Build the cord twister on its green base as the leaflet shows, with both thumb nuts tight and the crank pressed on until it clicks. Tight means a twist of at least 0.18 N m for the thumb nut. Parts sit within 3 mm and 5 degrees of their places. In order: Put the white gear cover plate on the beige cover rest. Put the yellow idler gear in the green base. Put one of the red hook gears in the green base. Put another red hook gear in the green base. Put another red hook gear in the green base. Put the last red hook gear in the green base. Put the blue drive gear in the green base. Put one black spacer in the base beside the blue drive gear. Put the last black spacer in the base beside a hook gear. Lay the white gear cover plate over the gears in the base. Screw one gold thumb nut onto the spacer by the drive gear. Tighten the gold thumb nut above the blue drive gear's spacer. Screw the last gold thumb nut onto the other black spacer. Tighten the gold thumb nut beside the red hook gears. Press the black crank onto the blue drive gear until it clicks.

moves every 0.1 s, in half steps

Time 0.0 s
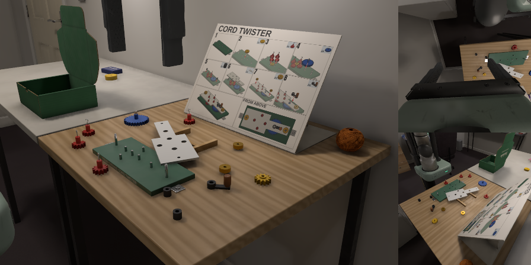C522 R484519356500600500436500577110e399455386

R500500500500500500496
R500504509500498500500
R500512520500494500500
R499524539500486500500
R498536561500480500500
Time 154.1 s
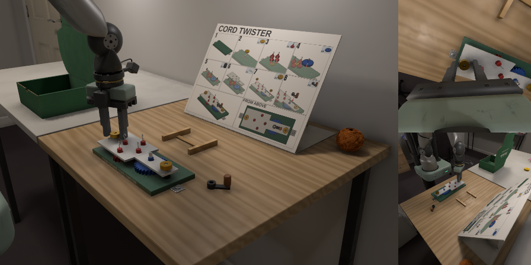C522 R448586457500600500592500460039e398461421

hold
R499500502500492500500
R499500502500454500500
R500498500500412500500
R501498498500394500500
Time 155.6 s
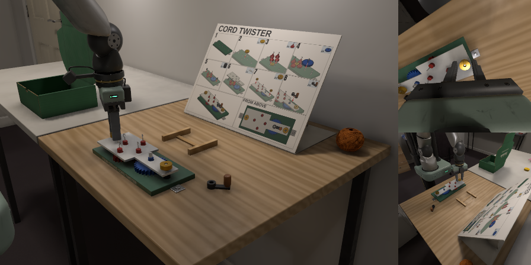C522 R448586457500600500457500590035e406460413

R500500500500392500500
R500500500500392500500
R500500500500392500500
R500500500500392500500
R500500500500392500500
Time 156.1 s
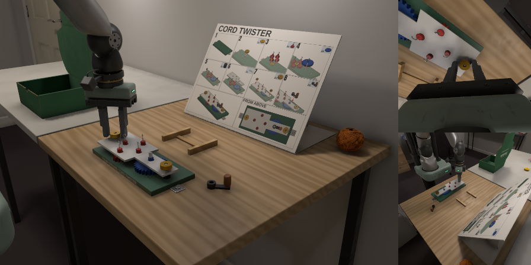C522 R447586457500600500400500508035e409460410

R500500500500392500500
R498500499500392500500
R500500500500392500500
R500500500500394500500
R500500500500394500500
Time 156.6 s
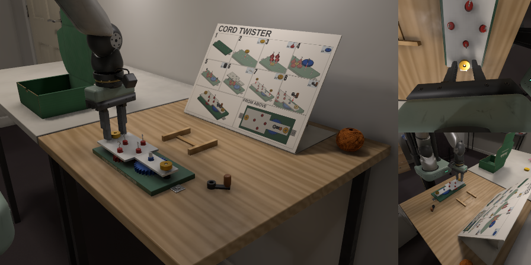C522 R447586457500600500435500424035e412461407

R500500500500392500500
R502500501500392500500
R502500501500400500500
R500500500500438500500
hold
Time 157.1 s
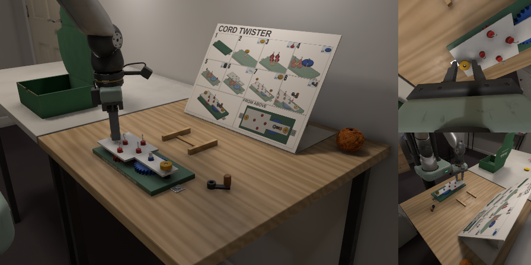C522 R448586457500600500525500403035e416461404

hold
R500500500500500500465
hold
hold
hold
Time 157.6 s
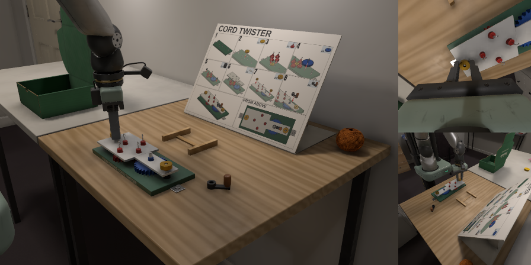C522 R448586457500600500529500404025e416461404

R500500500500508500500
R500500500500548500500
R500500500500588500500
R500500500500604500500
R500502500500606500500
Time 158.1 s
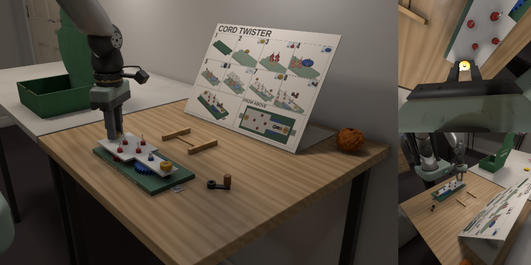C522 R448586457500600500464500407025e413461406

R500502500500608500500
R500502500500608500500
R500502500500608500500
R500502500500608500500
R500502500500608500500
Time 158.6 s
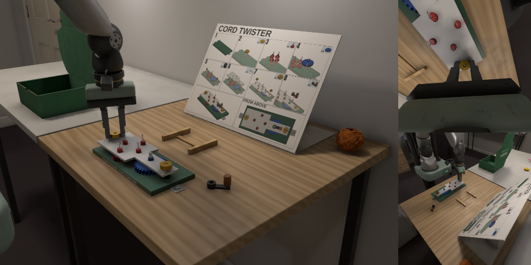C522 R447586457500600500401500484025e410460409

R500502500500608500500
R500502500500608500500
R500502500500608500500
R500502500500608500500
R500502500500608500500
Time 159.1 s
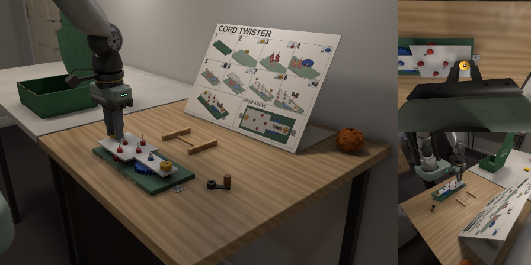C522 R447586457500600500436500577025e406460412

R500502500500608500500
R500502500500608500500
R500502500500608500500
R500502500500608500500
R500502500500606500500
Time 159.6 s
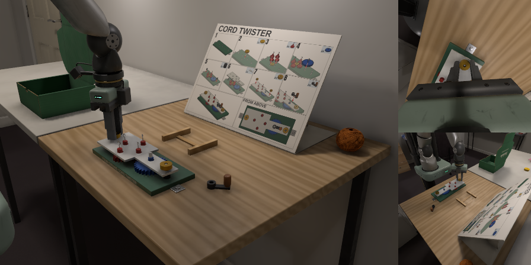C522 R447586457500600500534500594025e403460415

R500502500500606500500
R500502500500608500500
R500502500500608500500
R500502500500608500500
R500502500500608500500
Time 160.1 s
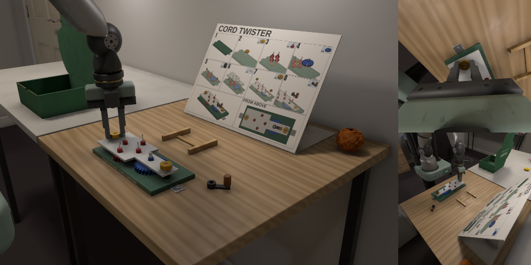C522 R447586457500600500598500518025e400461419

R500502500500608500500
R500502500500600500500
R500502500500562500500
R500502500500522500500
hold
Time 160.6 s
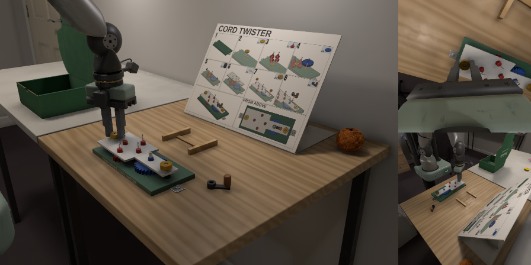C522 R448586457500600500592500460025e397461421

hold
R500502500500498500515
R500502500500498500510
hold
hold
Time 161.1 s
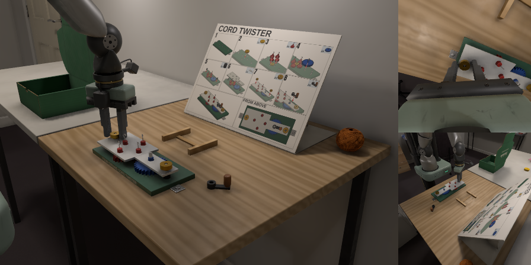C522 R448586457500600500592500460035e397461422

R500500500500492500500
R500500500500454500500
R500500500500412500500
R500500500500394500500
R500498500500392500500
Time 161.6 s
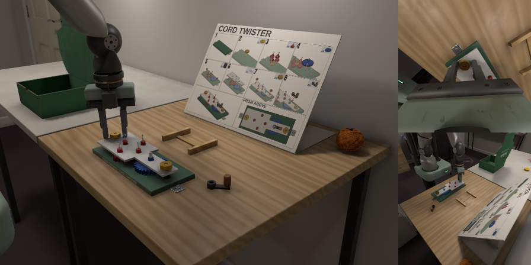C522 R447586457501600500597499525035e400461419

R500498500499392502500
R500500500499392502500
R500500500500392500500
R500500500500392500500
R500500500500392500500
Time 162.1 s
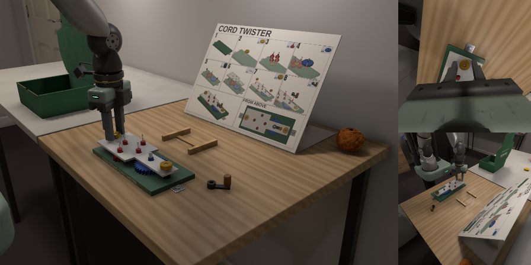C522 R447586457500600500527500596035e403460416

R500500500500394500500
R500500500500394500500
R500500500500392500500
R500500500500392500500
R501500498500392500500
